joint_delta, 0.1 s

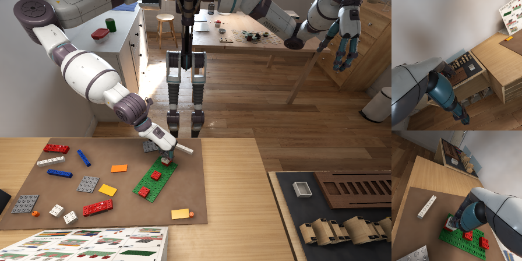R joints 94 46 -105 99 81 -32 -5, 682 -108 79, 0 0 -100, 52 85 0, 0, tips 21 49 153, 25 64 155, 9 54 88. L joints 8 59 44 127 70 -100 14, 454 544 411, 0 0 -100, -100 0 0, 119, tips 21 13 152, 30 -130 154, 6 -130 154. Torso joints 533. Base. Camera 1140 -51 748, -66 9 -74, 6 100 6

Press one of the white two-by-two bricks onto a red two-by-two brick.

R494498499494500504496500t501506498i501495499m500500497 L501502498499500501501500 B500500500
